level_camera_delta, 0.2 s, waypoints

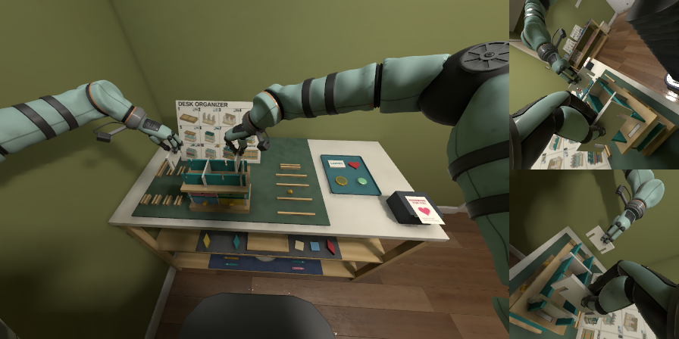R -54 351 411, 2 99 17, -96 -3 26, 1, tips 13 30 105, 18 43 106, 4 46 105. L -264 352 421, 5 98 17, -100 5 4, 1, tips 12 -33 104, 17 -47 105, 3 -47 105. Base. Camera 1437, 0 72 69, 100 0 0

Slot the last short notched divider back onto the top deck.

R466503504501500500499t504518493i499492497m500496498 L513504501500500500499t500486495i500510496m501505497 B500500500
